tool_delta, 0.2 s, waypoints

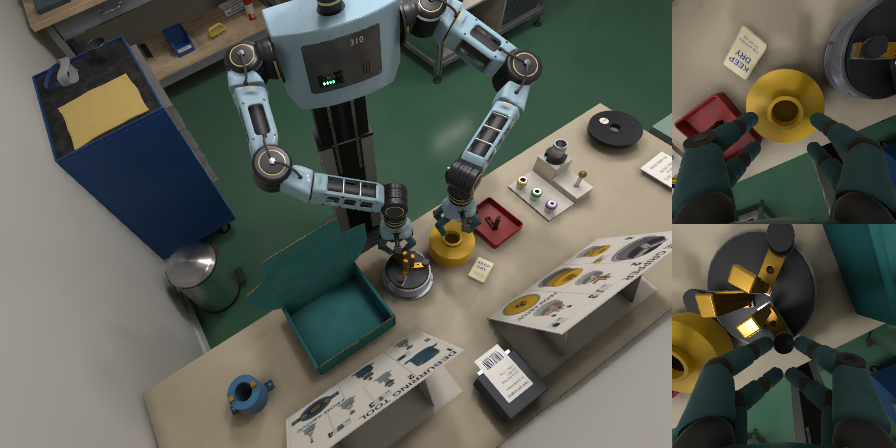R 24 1041 579, 0 100 -1, -100 0 -1, 21, tips 18 -19 131, 19 18 131, -19 9 128, -19 -9 128. L 193 1010 611, 0 100 0, -100 0 -4, 53, tips 19 35 131, 19 -35 131, -19 -34 131, -19 35 131. Base. Camera 1138, -12 84 54, 99 15 0

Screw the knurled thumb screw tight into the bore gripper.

R504512500500500425500t500500500i500500500m500507502r500493502 L500500500500500500501t500500500m500500500r500499501 B500500500
